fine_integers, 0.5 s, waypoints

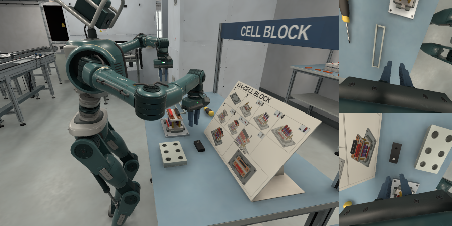R 447 -246 99, 0 0 -100, -90 -44 0, 22. L 375 160 202, 0 0 -100, -100 0 0, 20. Base. Camera 208 -950 484, 16 89 -42, 98 -18 -1
44655,-24647,9912,-26637,16636,1,2241,37487,15990,20151,22224,-22202,11,2002,0,0,0

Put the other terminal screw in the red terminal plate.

46538,-28148,7376,-30394,7841,42,2241,37493,15963,20135,22213,-22204,0,2002,-8,6,-4
